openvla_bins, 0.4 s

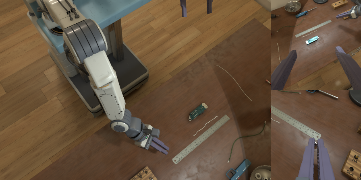R 115 233 834, 67 55 50, -41 83 -37, 5. L 211 -270 737, 13 93 33, -98 18 -12, 80. Camera 944, 0 -41 -91

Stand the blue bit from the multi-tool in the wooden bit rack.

92 168 125 137 127 159 0 128 128 128 128 128 128 255
